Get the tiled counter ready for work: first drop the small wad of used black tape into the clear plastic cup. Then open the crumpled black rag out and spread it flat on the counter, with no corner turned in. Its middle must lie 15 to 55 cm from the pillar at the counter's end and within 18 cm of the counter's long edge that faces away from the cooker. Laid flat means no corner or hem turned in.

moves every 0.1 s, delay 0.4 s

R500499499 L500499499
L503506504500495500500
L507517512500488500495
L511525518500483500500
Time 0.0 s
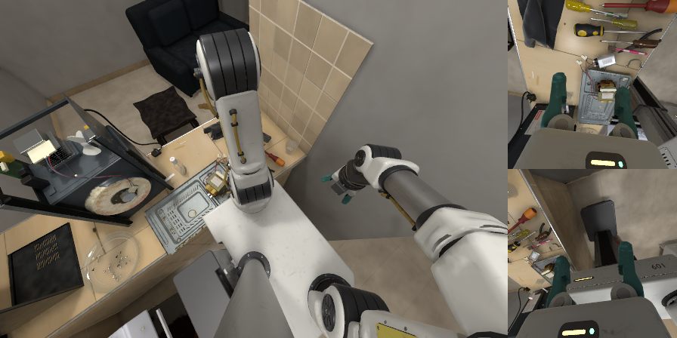C566 R557630290500600500559500419072e545540223 L465649372500600500559500419072e484546315

L512528521500481500500
R501500499 L512527521501480500500
L512527520501480500495
L512527520501480500500
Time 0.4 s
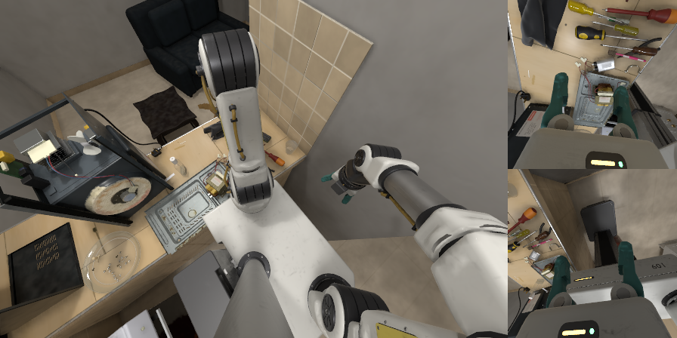C566 R557630291500600500559500419072e545540223 L466654375500600500567500426067e483547319

L512527520501480500500
L512528521501480500500
L511528521501479500495
L511528521501480500500
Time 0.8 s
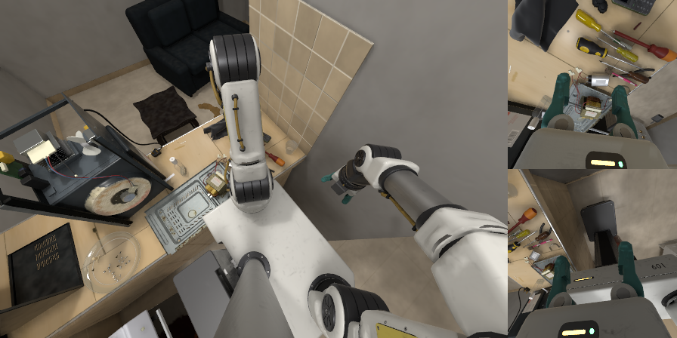C566 R557630290500600500559500419072e545540222 L471665383500600499584499446062e484554330

L511527520501480500500
L512527520501480500500
L512527521501480500495
L512527521501480500500
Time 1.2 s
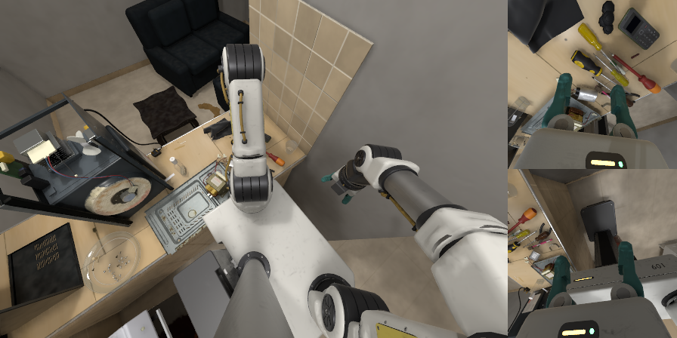C566 R557630290500600500559500419072e545540222 L475676392500600499596500471057e487564340

L511528521501480500500
L511528520501480500500
L511527520501480500500
L509520515501485500500
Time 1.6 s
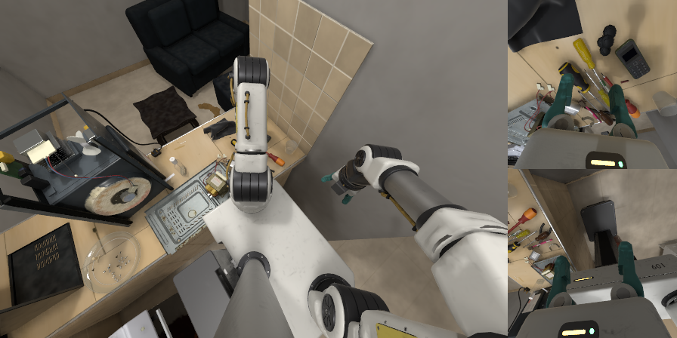C566 R557630290500600500559500419072e545540222 L480688400500600499600500498052e491576348

L505509507501492500497
L501501501501498500497
hold
hold
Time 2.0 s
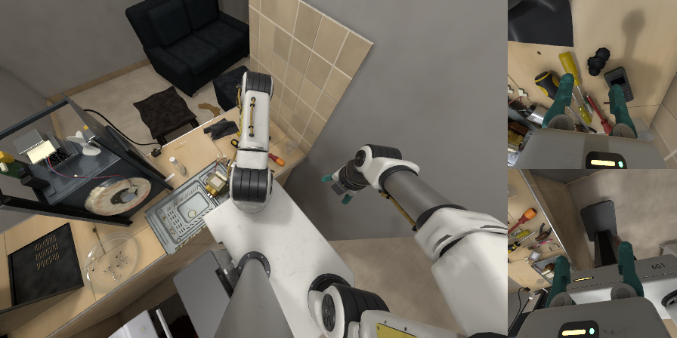C566 R557630290500600500559500419072e545540222 L483698408500600499598500522052e495590354

hold
hold
hold
hold
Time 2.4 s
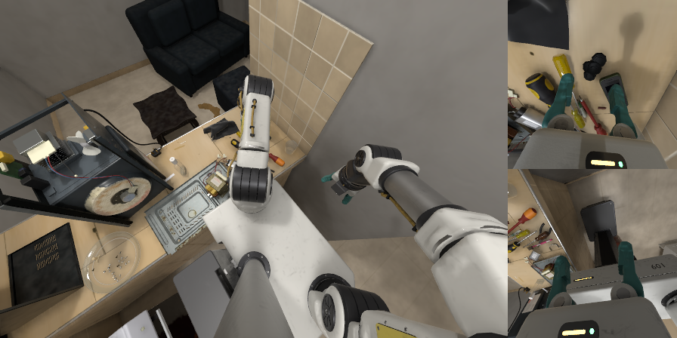C566 R557630290500600500559500419072e545540222 L485700410500600500596500529052e496593355

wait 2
L500498498
L499497498
hold
L499498498
hold
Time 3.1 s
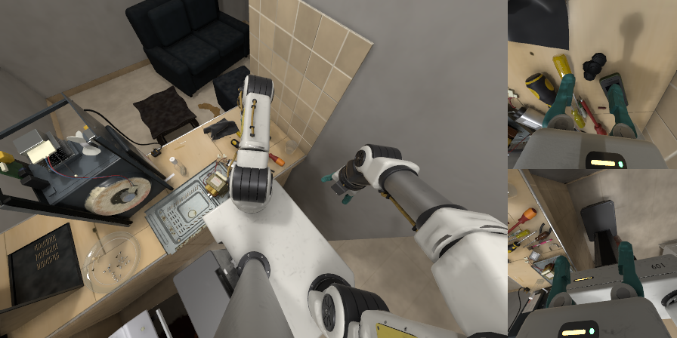C566 R557630290500600500559500419072e545540222 L485700410500600500596500529049e496593355

hold
L500502499
L501516500500498500500
L502532501500496500500
L502537501
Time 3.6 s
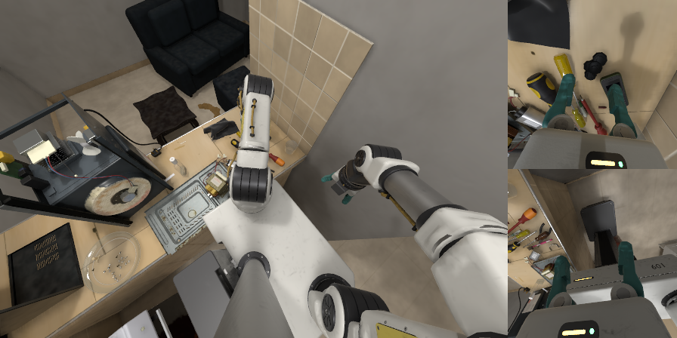C566 R557630290500600500559500419072e545540222 L484700410500600500596500529049e496593355

L501532500
L500521499
L500511498
L500504498
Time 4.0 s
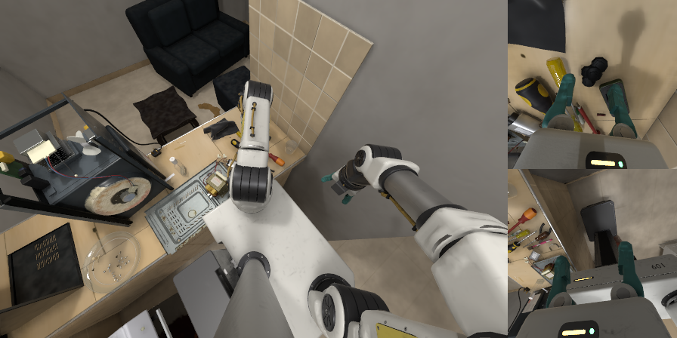C566 R557630290500600500559500419072e545540223 L485708410500600499595500532049e496599356

hold
hold
hold
L500499499500500500490
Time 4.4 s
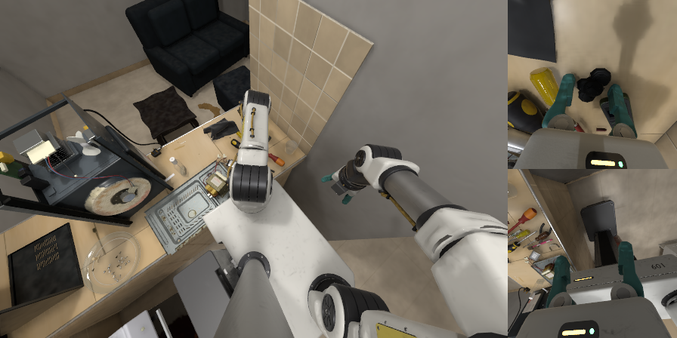C566 R557630290500600500559500419072e545540222 L485716410500600500595500532049e495608356

L500498499500500500490
L500498499500500500490
hold
hold
L499498498500500500497
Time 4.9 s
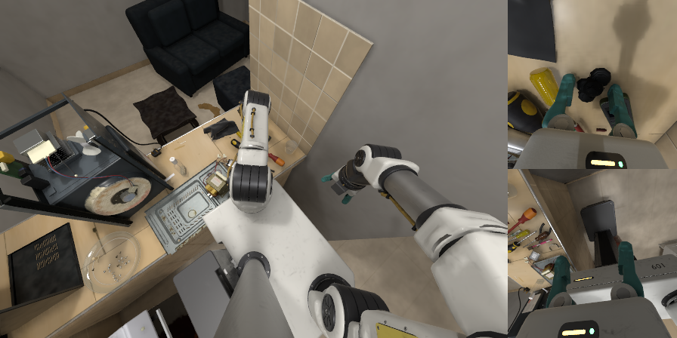C566 R557630290500600500559500419072e545540223 L485716411500600500595500532049e495608356

hold
L500499498500500500495
L500499499
hold
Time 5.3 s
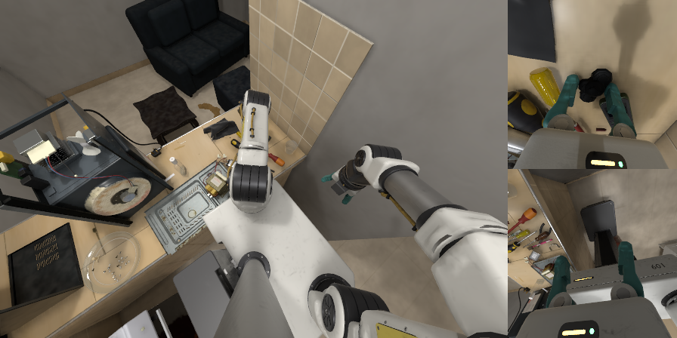C566 R557630290500600500559500419072e545540222 L485716411500600500595500532039e495608356

hold
L500499498500500500496
L500499498501500500504
hold
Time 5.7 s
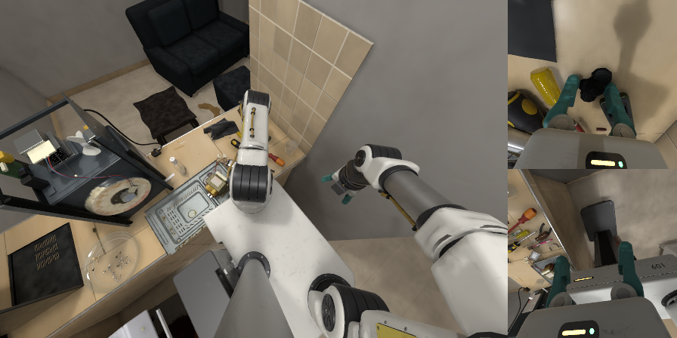C566 R557630290500600500559500419072e545540222 L485716411500600500595500532037e495608356

L500499499500500500504
hold
hold
hold
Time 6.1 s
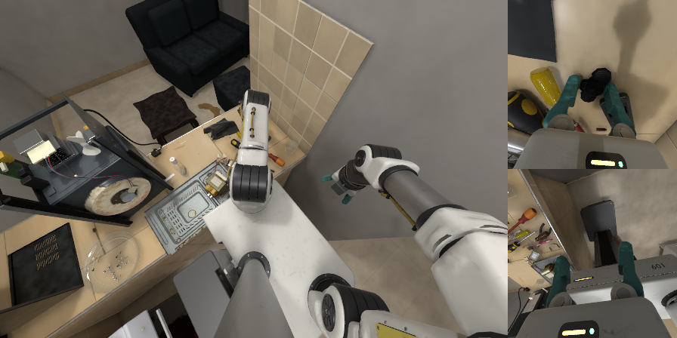C566 R557630290500600500559500419072e545540222 L485716410500600500595500532035e495608356

Le506501499
Re500502499 Le515505499
L500499498500500500507e520507497
Le521510497
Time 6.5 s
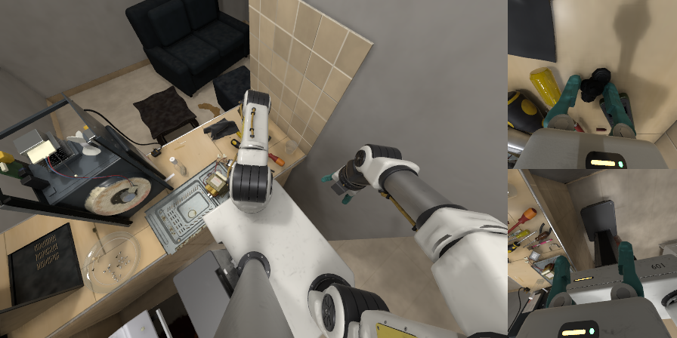C566 R557630290500600500559500419072e545540222 L485716411500600500595500532033e495608356

Le519510496
L502488497e520498496
Re500499502 L506468495e520475496
L515457490503500501500
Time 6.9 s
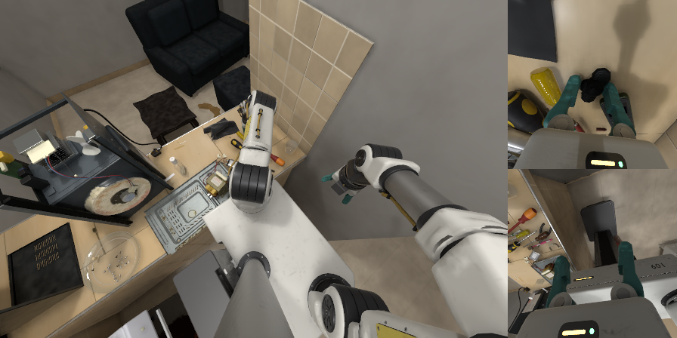C566 R557630290500600500559500419072e545540222 L485716410500600500595500532033e500609356

L526459484507500503500
L538471477511499505500
L546481474515499506500
L550489471518499507500
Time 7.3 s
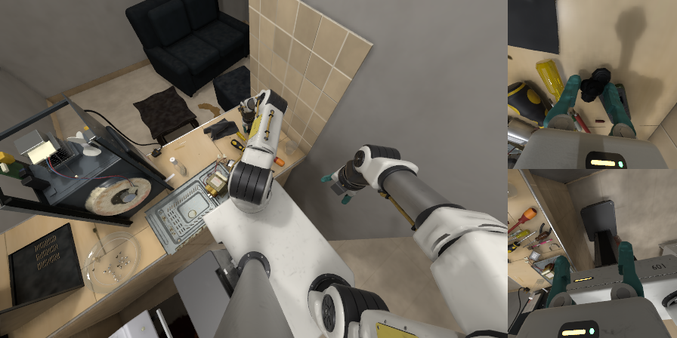C566 R557631290500600500559500419072e545540222 L487709409500600501595500532033e508607354

L550491471519499507500
L550491470519499507500
L550491470519499507500
L550491470519499507500
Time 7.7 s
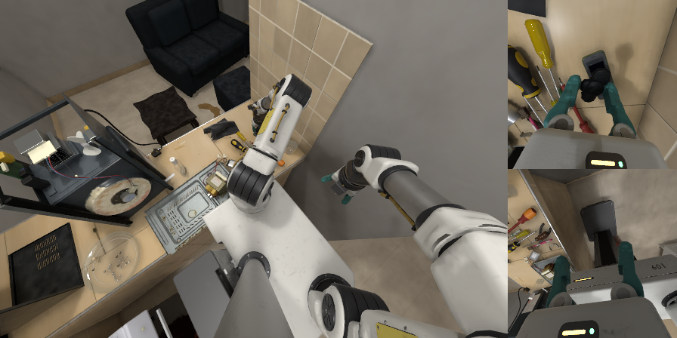C566 R557631290500600500559500419072e545540223 L501699402494598518594500533033e520589347

L552491470519499507500e546505451
L551490471519499507500e540509451
L551491470519499507500
L539493476515499506500
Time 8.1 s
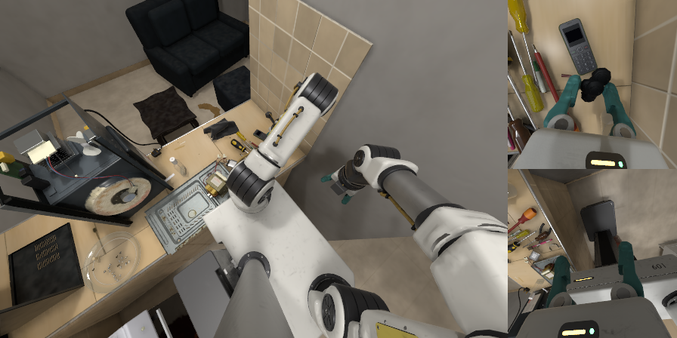C566 R557631290500600500559500419072e545540223 L521696391485589542594500534033e532579335

L521496486
L505499496503500501500
hold
hold
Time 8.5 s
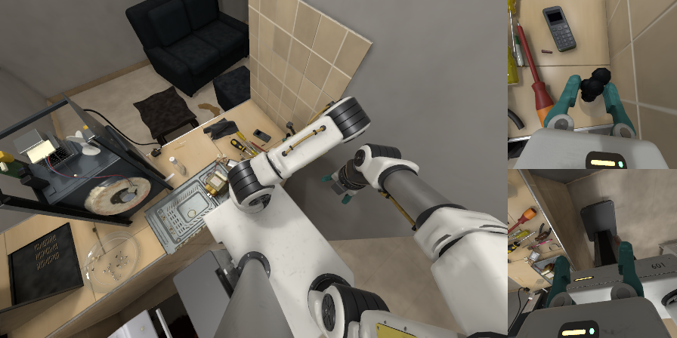C566 R557630291500600500559500419072e544540223 L541691380476574563593500536033e546581318

L501506500
L501512500
L501517500
L501516500500500500513
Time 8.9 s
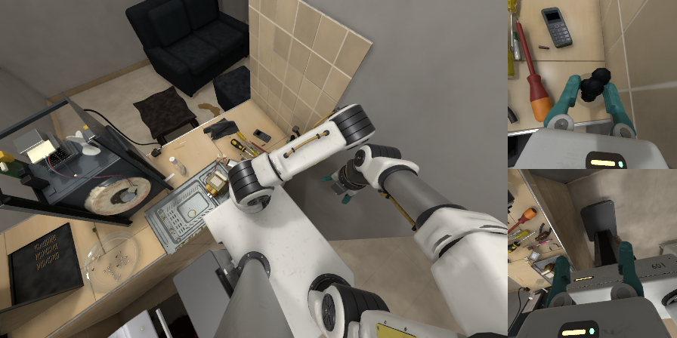C566 R557630290500600500559500419072e545540223 L544691378474571566593500536033e549582314

L500510500
hold
L500499499
hold
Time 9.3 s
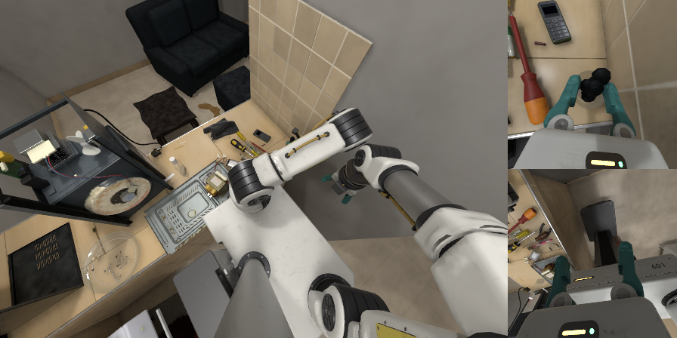C566 R557630291500600500559500419072e545540223 L544695378474571566593500536033e550586315

hold
hold
hold
hold
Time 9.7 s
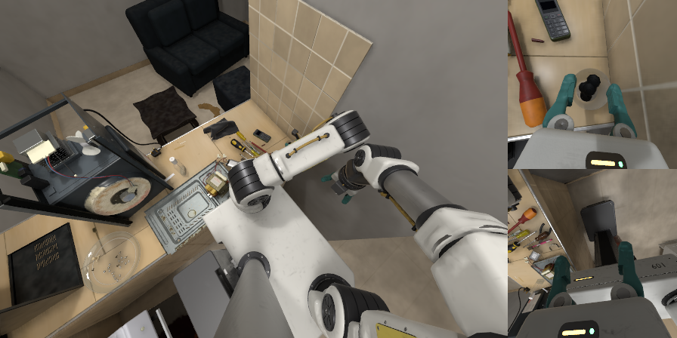C566 R557630290500600500559500419072e545540223 L545698378474571566593500536046e551589315

L500481493
L498466488499500499503
L483470494496497497500
L465486507492493495505
L452498517490491493500e484490521
L449503521490492492500
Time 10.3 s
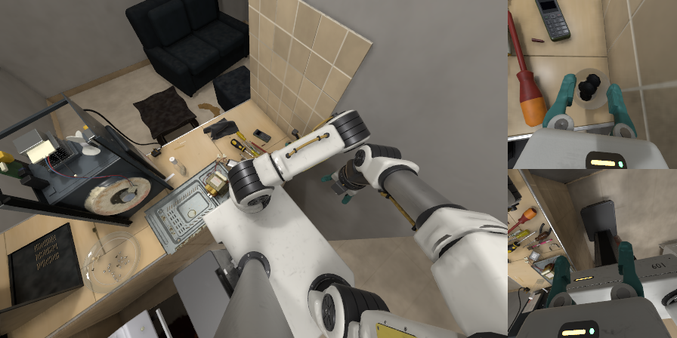C566 R557630290500600500559500419072e545540222 L545696378474571566593500536046e550587315

L448505520489492492500
L449504519489492493504
L449504519490492493500
L448504520490492492500
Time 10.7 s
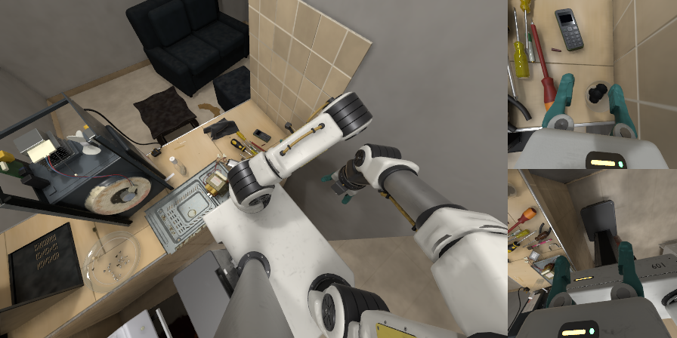C566 R557630291500600500559500419072e545540223 L534689380475578558591498542051e544577318

L449504520490492492500
L450504520490492492504
L451504519490492492500
L451503519490492492500
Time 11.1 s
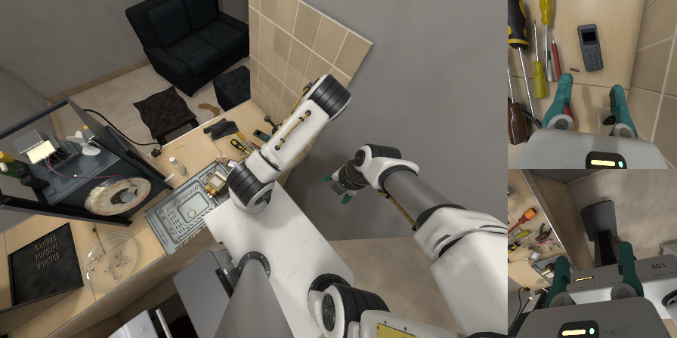C566 R557630290500600500559500419072e545540223 L514691388478587543585496552055e533575331

L451503519490493493500
L449504520490493493505
L449504521490492492500
L449503521490492492500
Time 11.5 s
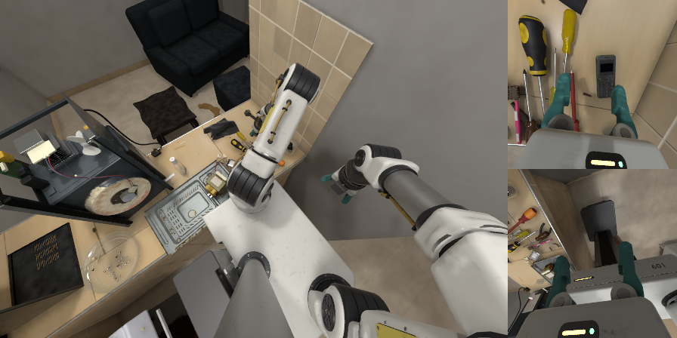C566 R557630290500600500559500419072e545540223 L494694396484595528578495562059e520578343

L450503520490492492500
L454503518491493493500
L470502511494495495500
L487500504498498498503
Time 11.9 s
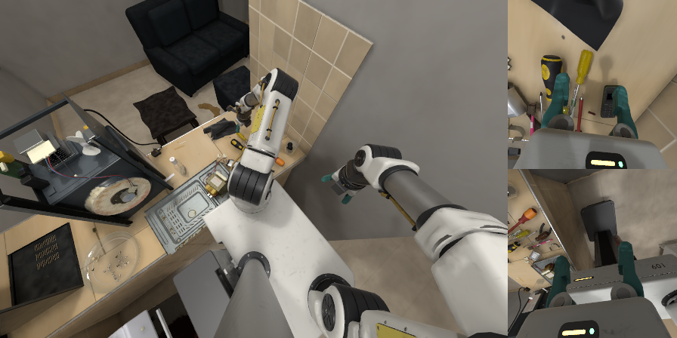C566 R557630290500600500559500419072e545540222 L475696404491599513571497571064e509588351

L499498500501500500503
L501498499501500500503
L502499499501500500503
hold
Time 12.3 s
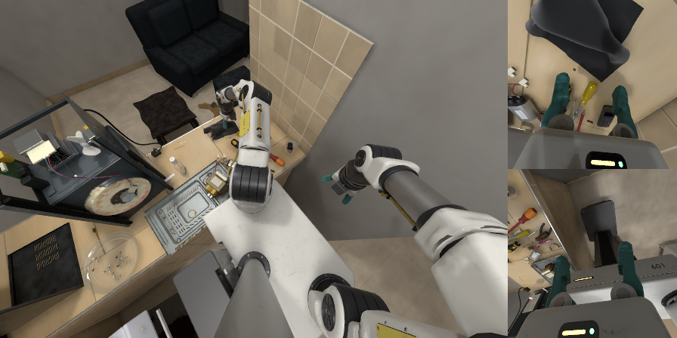C566 R557630290500600500559500419072e546540222 L458697411500600499564501577064e494602356

L500499499
hold
hold
hold
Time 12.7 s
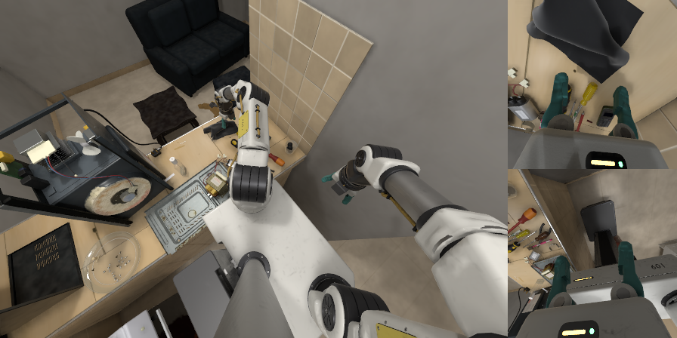C566 R557630290500600500559500419072e545540222 L457697412500600500563500577067e492602356

hold
L499514500e488510501
Re501500501 L498530502501499501500e483523501
L497540503
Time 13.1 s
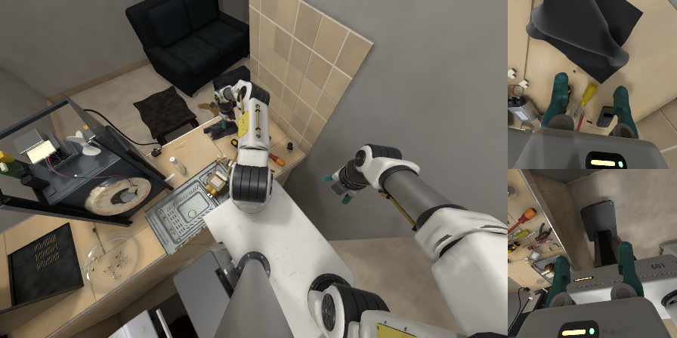C566 R557630290500600500559500419072e545540222 L457697412500600500563500577067e493602356

L498538503501499501500
L499531501
L500523500
L500512499
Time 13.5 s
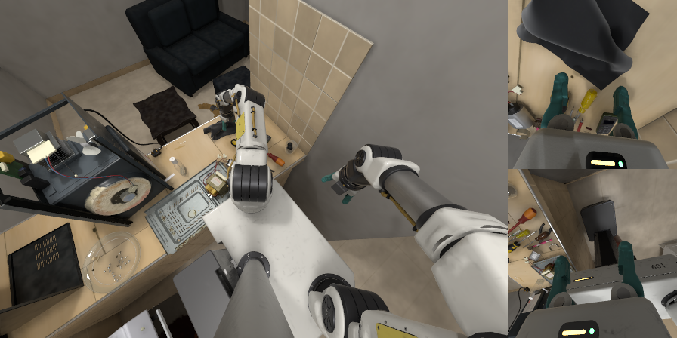C566 R557630290500600500559500419072e545540223 L457705413499600500563500578067e489606356

L498504500502501501497
L486502507505504505500
L473501517509508510500
L465501523511510512496
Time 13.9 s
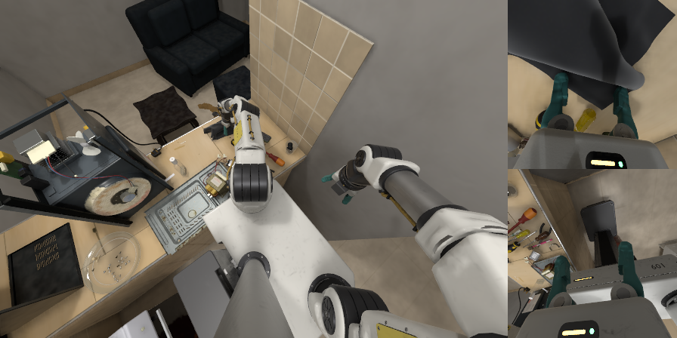C566 R557630290500600500559500419072e545540222 L456716414499600501562500578067e486618355

L464501523512510512500
L463501521513511512500
L464500519514512511500
L464500513512514510500
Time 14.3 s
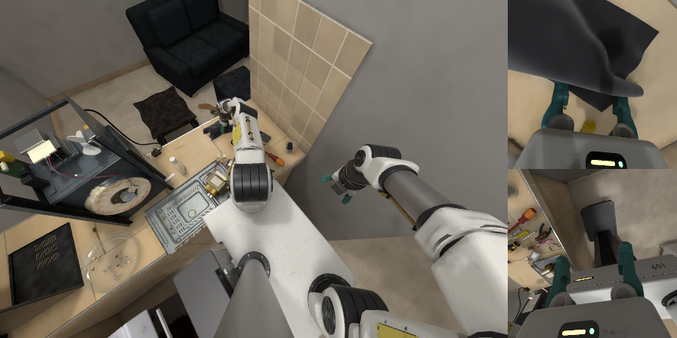C566 R557630291500600500559500419072e545540223 L450716419491599509568500574063e483621355

L463500505510516507500
L464500494505518503500
L466501485500520500500
L469501480498521499500
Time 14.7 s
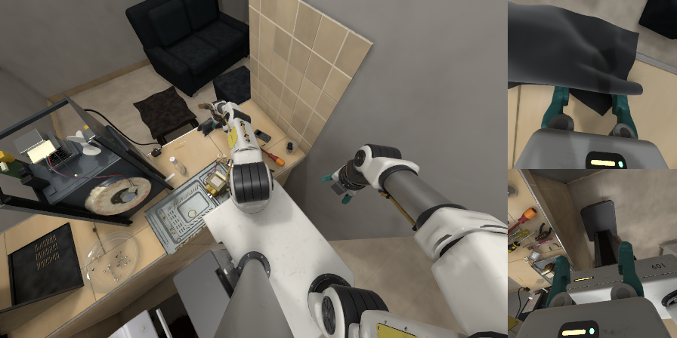C566 R557630290500600500559500419072e545540223 L436716427479594527578500563063e478626353

L472501477499521499500
L476501475498521499500
L480501476497521499500
L484501477497521499500
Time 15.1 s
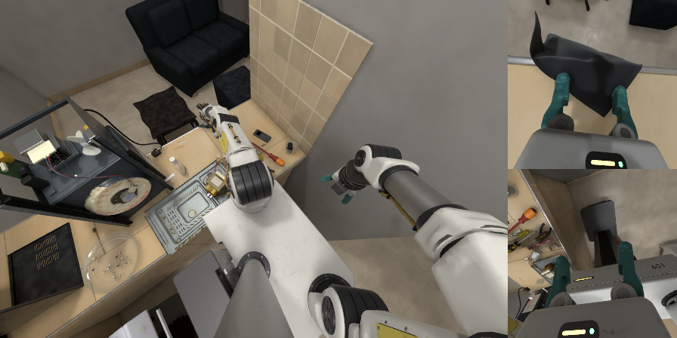C566 R557630290500600500559500419072e546540223 L423715425483592536591500541063e468627349

L487501478499521500500
L490501478500522500500
L492501478499522500500
L494501477497521500500
